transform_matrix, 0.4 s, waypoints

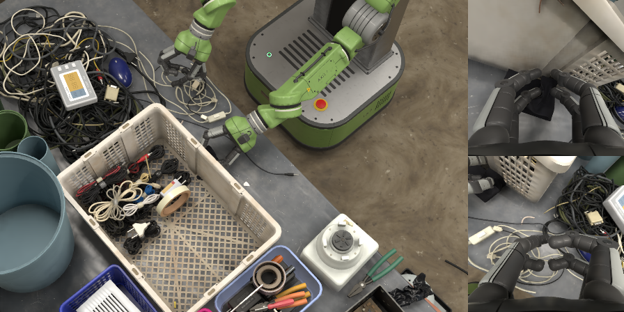R 610 -15 94, 66 9 -74, 49 -81 33, 0, tips 0 0 147, 18 11 108, -18 11 108, -18 -11 108. L 678 178 39, 91 -21 -35, 0 -87 50, 13, tips 18 14 147, 18 -15 147, -18 -16 147, -18 16 147. Camera 1145 805 1795, -28 -30 -91, -75 66 1
right matrix: 0.568 0.486 0.664 0.610 0.582 -0.808 0.093 -0.015 0.582 0.333 -0.742 0.094; gripper: 0.000; thumb: 0.000 0.000 0.147; index: 0.018 0.011 0.108; middle: -0.018 0.011 0.108; ring: -0.018 -0.011 0.108
left matrix: 0.408 -0.003 0.913 0.678 0.456 -0.866 -0.206 0.178 0.791 0.500 -0.352 0.039; gripper: 0.013; thumb: 0.018 0.014 0.147; index: 0.018 -0.015 0.147; middle: -0.018 -0.016 0.147; ring: -0.018 0.016 0.147

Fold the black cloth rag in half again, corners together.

right matrix: 0.568 0.486 0.664 0.610 0.582 -0.808 0.093 -0.016 0.582 0.334 -0.742 0.094
left matrix: 0.408 -0.003 0.913 0.679 0.456 -0.866 -0.206 0.181 0.791 0.500 -0.352 0.038; gripper: 0.000; thumb: 0.018 0.005 0.147; index: 0.018 -0.006 0.147; middle: -0.018 -0.008 0.147; ring: -0.018 0.008 0.147
